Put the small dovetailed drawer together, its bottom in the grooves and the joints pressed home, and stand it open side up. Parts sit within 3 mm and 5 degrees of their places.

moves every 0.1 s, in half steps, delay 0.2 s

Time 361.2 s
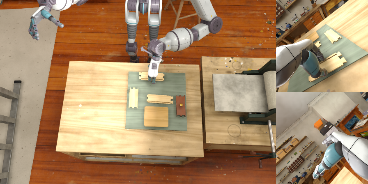C570 R382775441563503422426473439119t521487652i530630654m506630655e391864576 L522896426500600500508500600037t521481653i530425654m506421655e625860508

L500482500t502478496m501508497
L500494500t502477496i500513496m501509497
Lt503476495i500513495
hold
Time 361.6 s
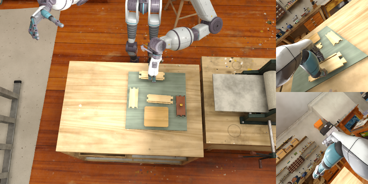C570 R382775441563503422426473439119t521487652i530630654m506630655e391864576 L522892426500600500508500600037t520481653i529425654m506421655e625859507

Lt503474495i499514494m500510496
hold
hold
hold
hold
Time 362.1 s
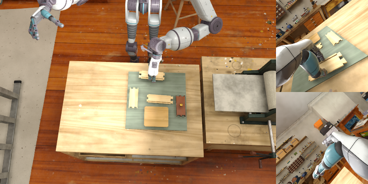C570 R382775441563503422426473439119t521487652i530630654m506630655e391864576 L522892426500600500508500600037t520481653i529425654m506421655e625859507

L498486500
L496464500500502500500
L488432497500508500500e499486462
L480410494500514500500e494480445
L467398489502520500500e479482432
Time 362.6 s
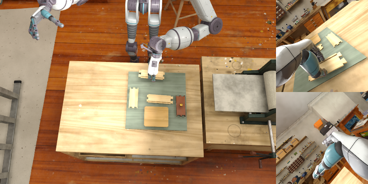C570 R382775441563503422426473439119t521487652i530630654m506630655e391864576 L521885426500600500511500599037t520481653i529425654m506421655e625858503

L453402486502522498500e462486423
L433414483500522498500e445492417
L417432479500522500500e429496416
L404454476502522500500e416500421
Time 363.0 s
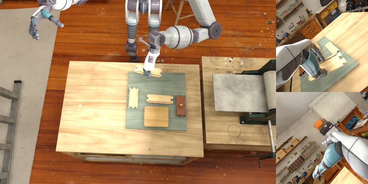C570 R383775441563503422426473439119t521487652i530630654m506630655e391864576 L511865424500600499525500597037t520481653i529425654m506421655e617855488

L396470473502522500500e412500429
L392482471500522502500e411498439
L390494473500522502500e414498449
L392508473500522502500e417498457
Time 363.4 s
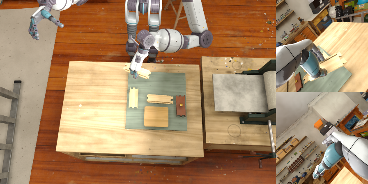C570 R382775441563503422426473439119t521487652i530630654m506630655e391864576 L490858419501600500541500591037t520481653i529425654m506421655e599855473

L394516473500522502500e423496464
L400536476500520502500e432500476
L406552476498520502500
L423574480498522502500
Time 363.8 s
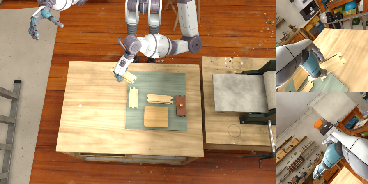C570 R382775441563503422426473439119t521487652i530630654m506630655e391864576 L467861413501600501555499584037t520481653i529425654m506421655e582854465

L439590485500522502500
L457602488500522504500
L467606491498520504500
L478598494498518502500
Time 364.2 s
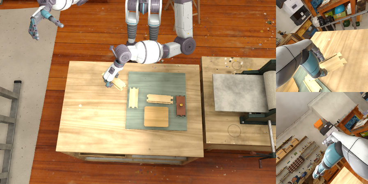C570 R382775441563503422426474439119t521487652i530630654m506630655e391864576 L453879410501600501567499574037t520481653i529425654m506421655e574856465

L486584497500514502500e505510514
L496558498e509506511
L502536500
L504524500
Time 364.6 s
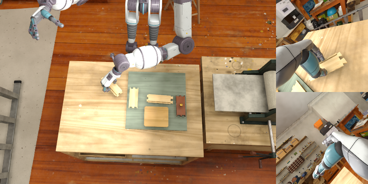C570 R382775441563503422426473439119t521487652i530630654m506630655e391864576 L449895409501600501574499567037t520481653i529425654m506421655e574858468

L502520500
L502518502
L500512502
L500508500
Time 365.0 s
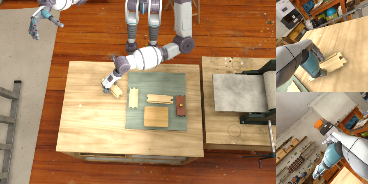C570 R382775441563503422426473439119t521487652i530630654m506630655e391864576 L450900409500600500574500567037t520481653i529425654m506421655e574859470

L500508500
hold
L500508500500502500500
hold
